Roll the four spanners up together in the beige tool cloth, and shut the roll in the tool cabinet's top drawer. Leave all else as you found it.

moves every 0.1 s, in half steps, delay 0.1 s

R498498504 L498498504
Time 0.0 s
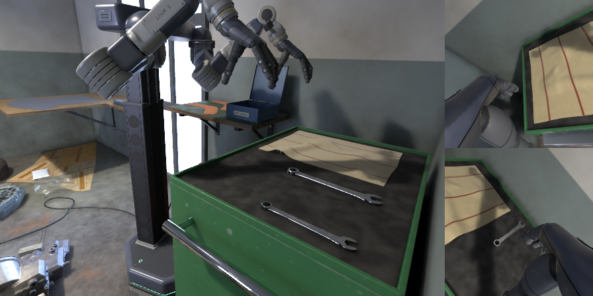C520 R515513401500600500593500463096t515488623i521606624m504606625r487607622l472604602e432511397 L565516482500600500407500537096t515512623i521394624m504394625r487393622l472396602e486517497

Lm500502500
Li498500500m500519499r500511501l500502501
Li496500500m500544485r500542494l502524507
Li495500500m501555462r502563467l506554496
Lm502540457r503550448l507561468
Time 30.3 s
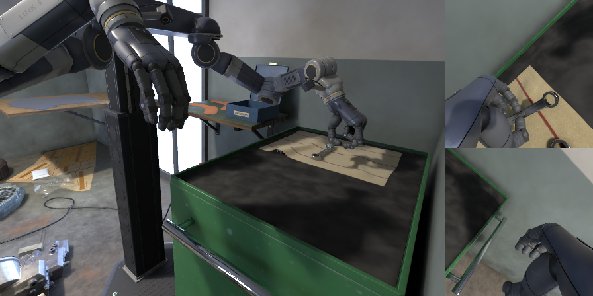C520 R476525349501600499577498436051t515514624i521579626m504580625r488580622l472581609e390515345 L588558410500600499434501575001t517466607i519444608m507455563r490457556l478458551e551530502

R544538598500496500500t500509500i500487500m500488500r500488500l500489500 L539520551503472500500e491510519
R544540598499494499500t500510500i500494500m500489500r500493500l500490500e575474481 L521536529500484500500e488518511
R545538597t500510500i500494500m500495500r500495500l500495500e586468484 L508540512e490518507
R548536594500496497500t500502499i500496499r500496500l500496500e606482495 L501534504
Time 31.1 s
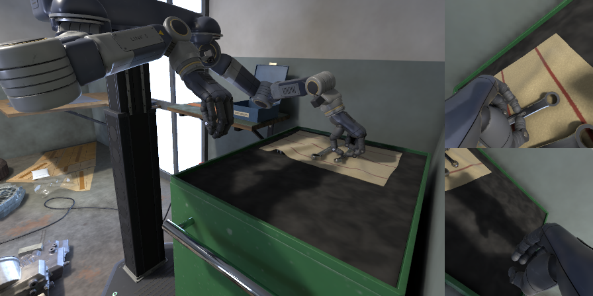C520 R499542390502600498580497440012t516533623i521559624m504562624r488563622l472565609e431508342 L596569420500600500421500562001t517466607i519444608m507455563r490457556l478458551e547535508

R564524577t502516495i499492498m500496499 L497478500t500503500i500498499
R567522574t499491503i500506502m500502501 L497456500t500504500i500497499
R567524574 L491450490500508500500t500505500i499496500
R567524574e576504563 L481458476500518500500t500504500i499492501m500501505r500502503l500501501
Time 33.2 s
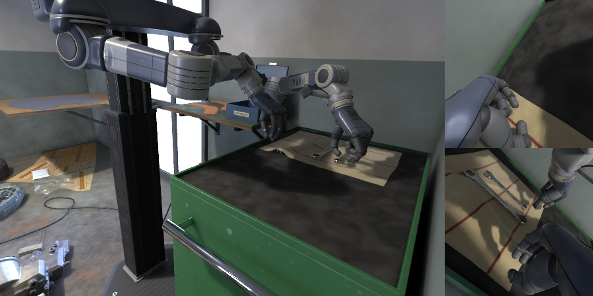C520 R541557435502600498580497441017t515531624i521563625m504562625r488563622l472565609e481509383 L582562397500600499470501595012t517472607i517434607m506456574r490460566l479461559e552529494

hold
R497504500 L497504500
R497514500 L497514500501500499500
R497524497 L497522500
R497526497 L496524498
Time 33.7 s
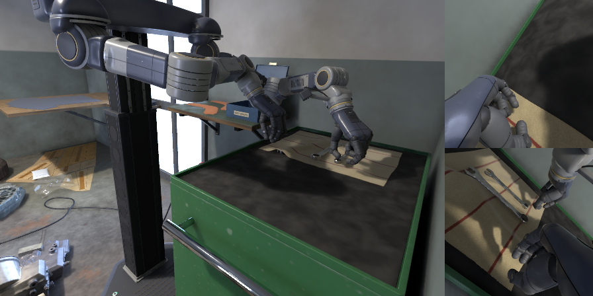C520 R541559435502600498581497441017t515531624i521563625m504562625r488563622l472565609e481510383 L582564397500600500470500595012t517472607i517434607m506456574r490460566l479461559e552530494

R497524497 L497524500
R497524500 L497522500
R497518500 L497516500
R497508500
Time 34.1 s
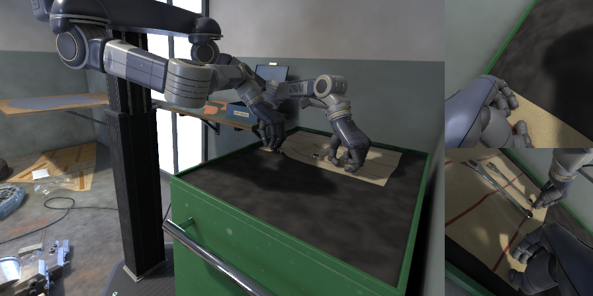C520 R542565435503600498580497441016t515531624i521563625m504562625r488563622l472565609e480513383 L582570397500600500470500595012t517472607i517434607m506456574r490460566l479461559e550533494

R488504490 L488500490
R472504472500500500500m500502501e483500467 L473500470t500499499
R458504454e473500449 L460500456
R450504445t499497501e466504445 L451500450
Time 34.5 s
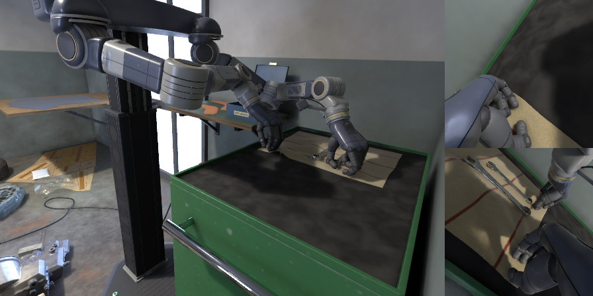C520 R538565432503600498580496441015t516533624i521563625m504563625r488563622l472565609e479514380 L579570393500600500470500595011t517472606i518435607m506456574r490460566l479461559e550533492

R447504445t498497501e460506442 L449500447i500499501
R447504445t498496501e457504444 L449500447
R449504447t497496501e454506447 L451500450
R449504447e451506450 L451500450
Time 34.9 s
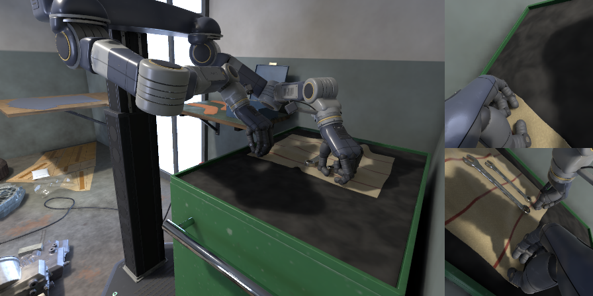C520 R528565420504600498580496441016t516533624i521563625m504563625r488563622l472565609e470514368 L568570381500600500470500595011t517471606i518435607m506456574r490460566l479461559e550532484

R447504445t497495501e447500448 L450500448
R446504447e443500449 L450500448i499499501
R446504447e440498452 L450500448
R449506447t497496501e436496453 L450500448t500500501
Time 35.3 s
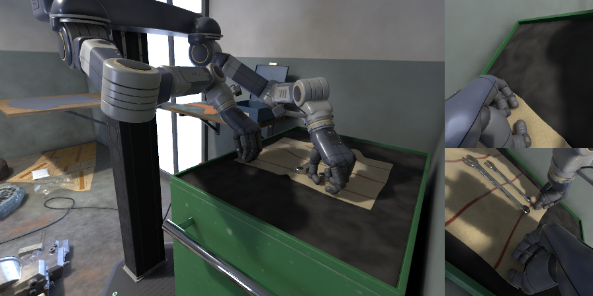C520 R517565408504600498580496441017t515531624i521563625m504563625r488563622l472565609e459515357 L558570370500600500470500595011t517471606i517435607m506456574r490460566l479461559e549531474

R449506447e433498459 L450500448
R447506445e427492458 L451502450
R447506445 L451502450i499499501
R447506445 L451502450e481482444
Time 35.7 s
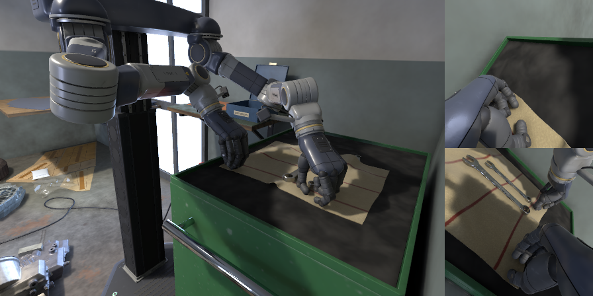C520 R507565397503600498580496441017t515531625i521563625m504563625r488563622l472565609e445513347 L547570359500600500470500595011t517471607i517435607m506456574r490460566l479461559e546529463

R447506445 L450502448
R449506447 L451502450i499498502
R451506450e409486480 L453502451t501501500
R454506453e416480488 L457502456
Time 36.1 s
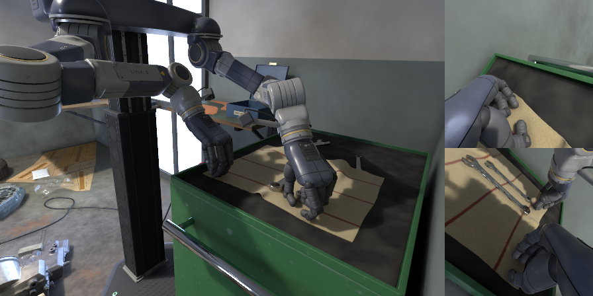C520 R496565385503600498580496441017t515531625i521563625m504563625r488563622l472565609e426511341 L537570347500600500470500595011t517471607i517435608m506456574r490460566l479461559e541526451

R465494464e437478493 L469490469
R482472484e472476496 L487470485
R495450494t500491500i500508500m500508500r500508500l500509500e487470495 L500452503500500500500t499506500i499494499
R498442491t502490499i500512500m500512500r500510500l500511500e487466498 L506444516i500495498
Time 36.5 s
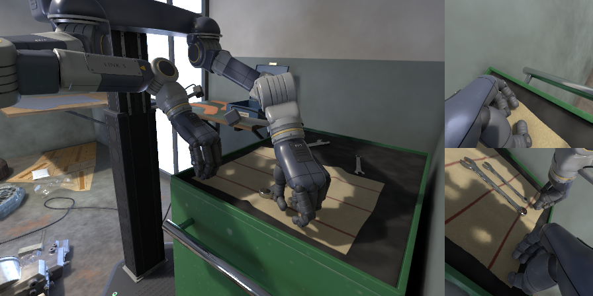C520 R491561379503600498580497441021t513527625i521563625m504564625r488563622l472565609e413507339 L531566341500600500470500595013t518472607i517433610m506456574r490460566l479461559e536522444

R493448471501504501500i500511500r500510500l500511500e469468501 L515452538500498500500
R488458443503512503500r500506500e448472502 L524470562500496500500
R485470430503514503500e444482507 L533484581500494500500
R487478436503512503500e452484506 L537492591501494501500i500501500
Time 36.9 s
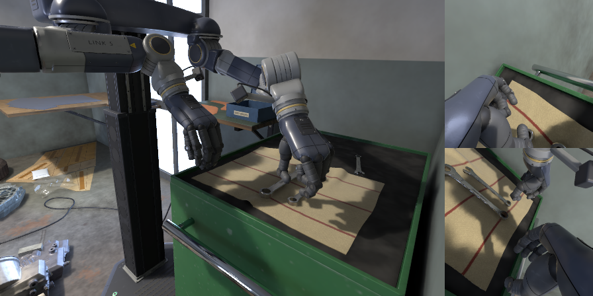C520 R489551369502600499577498436042t515518624i521575625m504575625r488575622l472577610e406500339 L535557351501600500468500595021t517478607i517428608m506456574r490460566l479461559e542521450

R492488459501508501500 L538498595501494501500
R496494484 L540496594500494500500e527518581
L540496594501494501500e522514583
L538496595501494501500e515516581
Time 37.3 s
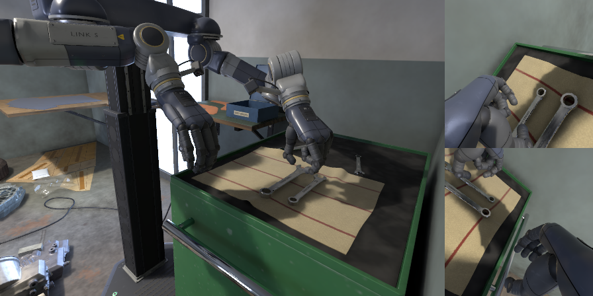C520 R487549362500600500574500433043t515518624i521575625m504575625r487575622l472578610e398497340 L544556370500600500463501593021t517478607i517429608m506456574r490460566l479461559e550525468

L538498595503494500500e509518584
L537496594503494500500e505516582
L537496594500494500500e498516581
R499498501 L538496592500494500500e492516583
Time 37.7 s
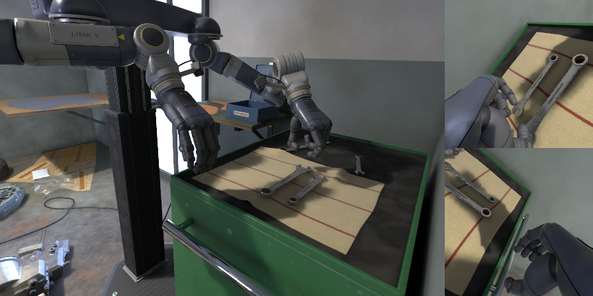C520 R487549362500600500574500433043t515518624i521575625m504575625r487575622l472578610e398497340 L552556391500600500459500591021t517478607i517429608m506456574r490460566l479461559e552529486

L538496592501494501500e488512582
L538494592
L537494594503496500500
L537496591501494499500
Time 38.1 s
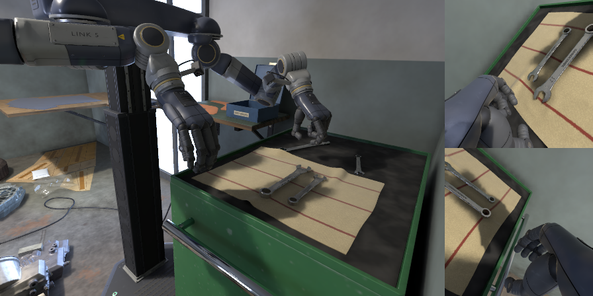C520 R487549362500600500574500433043t515518624i521575625m504575625r487575622l472578610e398497340 L561555411500600500455500590021t517478607i517429608m506456574r490460566l479461559e549533505

L537496591500492500500e470508571
L537494591e467504568
L533494584500494500500e468502557
L526496571
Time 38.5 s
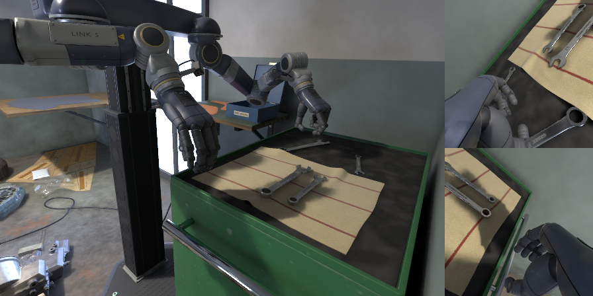C520 R487548362500600500574500433043t515518624i521575625m504575625r487575622l472578610e398497340 L570554431500600500451500587021t517478607i517429608m506456574r490460566l479461559e542535522

L518498546503496500500
L508498520
L501498504500500500500
hold
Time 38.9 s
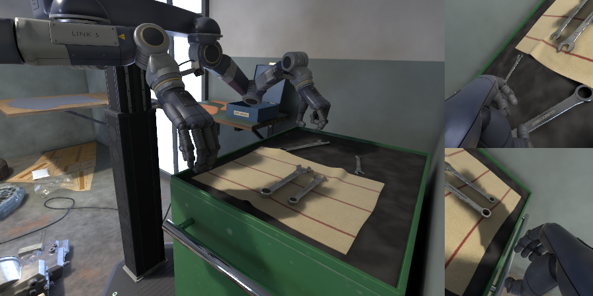C520 R487549362500600500574500433043t515518624i521575625m504575625r487575622l472578610e398497340 L573553440500600501449500586021t517478607i517429608m506456574r490460566l479461559e537536528

hold
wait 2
R500500503
hold
hold
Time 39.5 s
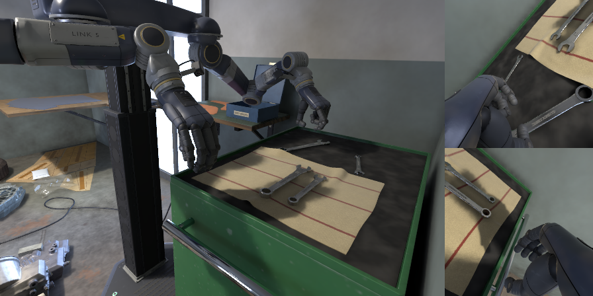C520 R487549362500600500574500433043t515518624i521575625m504575625r487575622l472578610e399497340 L573553440500600500449500586021t517478607i517429608m506456574r490460566l479461559e537536528

hold
L496520501
L491540502
L490550504
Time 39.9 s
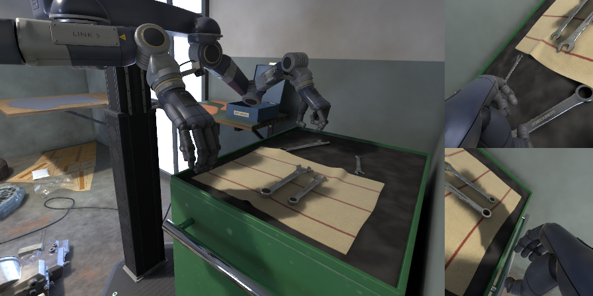C520 R488549362500600500574500433043t515518624i521575625m504575625r487575622l472578610e399497340 L573555439500600500449500586021t517478607i517429608m506456574r490460566l479461559e536537528

L493552504500498500500
L494544503
L496530501e486512502
L496524501e491506502
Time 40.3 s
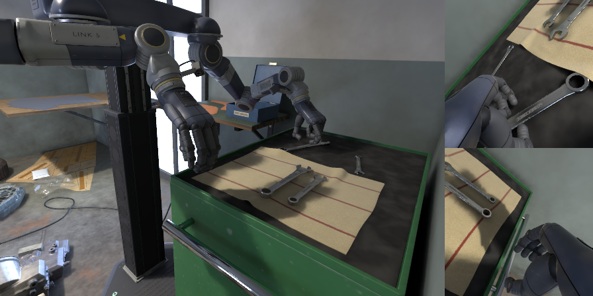C520 R488549362500600500574500433043t515518624i521575625m504575625r487575622l472578610e399497340 L572566440500600500448500586021t517478607i517429608m506456574r490460566l479461559e530544529

L499520501
L499512501
hold
hold
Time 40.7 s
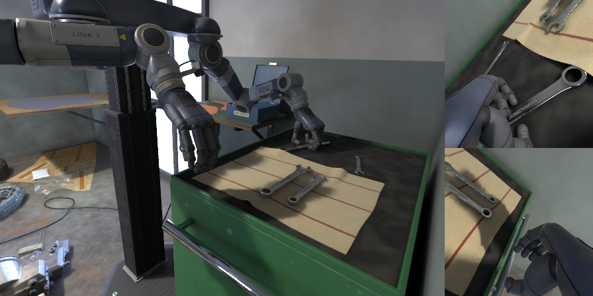C520 R488549362500600500574500433043t515518624i521575625m504575625r487575622l472578610e399497340 L571570440500600500448500586020t517478607i517429607m506456574r490460566l479461559e528545529

Lt500496500i500504501
Lt500495500
Li500505501
Lt500497500i500505500
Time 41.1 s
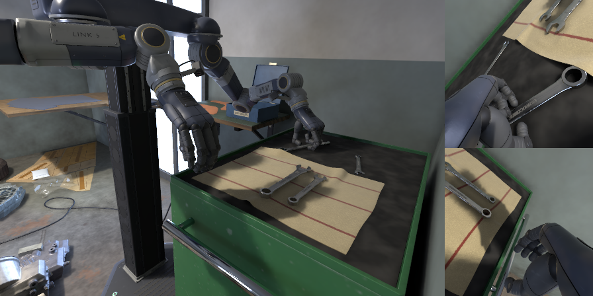C520 R488549362500600500574500433043t515518624i521575625m504575625r487575622l472578610e399497340 L571570440500600500448500586015t517474607i517432608m506456574r490460566l479461559e528545529

R497498503 Li500505500
Lt501498500i501505500
Lt501498500i500499500
Lt501497500i500498500
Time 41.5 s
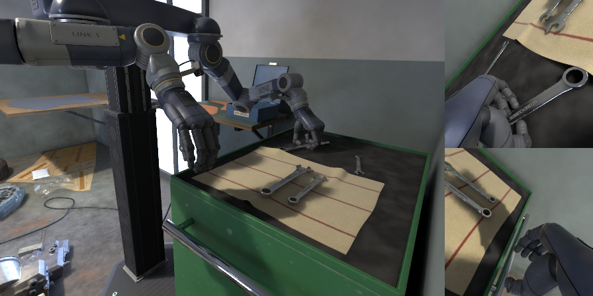C520 R487549362500600500574500433043t515518624i521575625m504575625r487575622l472578610e399497340 L571570440500600500448500586010t517471607i518437608m506456574r490460566l479461559e528545529

Lt500496500
hold
Lt500501499i499500500
Lt500499498i500503499m500500499r500500499l500500499
Lt500495497i501506498m500500497r500500497l501500497
Lt500493497i501507497
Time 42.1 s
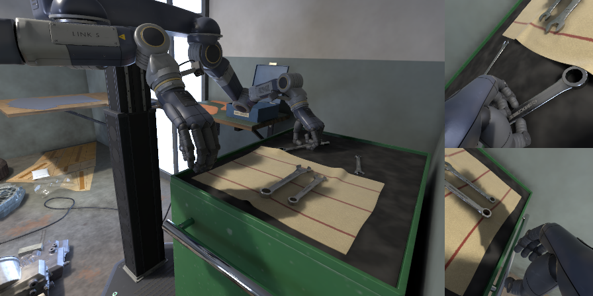C520 R487549362500600500574500433043t515518624i521575625m504575625r487575622l472578610e399497340 L571570440500600500448500586008t518469606i518436607m506456574r490460566l479461559e528545529

L500498503i501506498m500500497r500500497l501499497
L510490508t501494498i501506498m500500497r500500497l501499497
L521480514m500500497
L519466512t501494498i501507498m500500497r500500497l500500498
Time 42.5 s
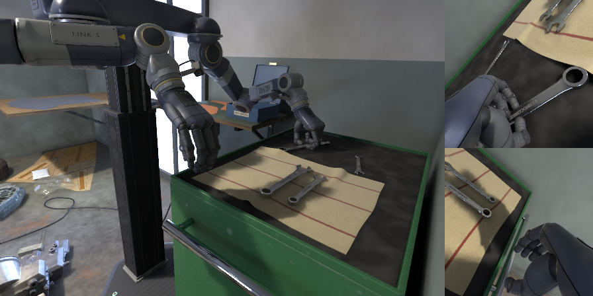C520 R487549362500600500574500433043t515518624i521575625m504575625r487575622l472578610e399497340 L572570441500600500448499586005t517467605i518438607m506456570r490460562l479460555e528545529

L510452508t500493497m500500497l500500498
L501448504t500492497m500500497r500499497l500500498
L499452501
L499470501i501507497m500500497r500499498l500499499
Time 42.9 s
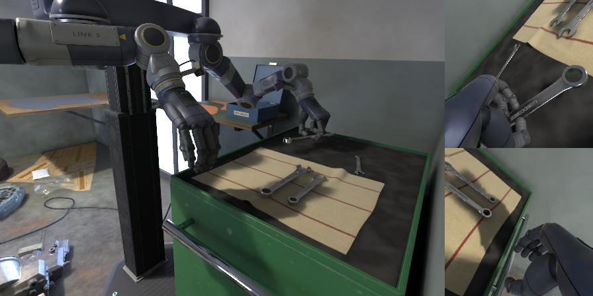C520 R488549362500600500574500433043t515518624i521575625m504575625r487575622l472578610e399497340 L575561442500600500448500586005t518467607i518438607m506456566r490460559l479460553e532540530

hold
hold
L499498501t501491495m500499499r499499499l500499499
L494498497
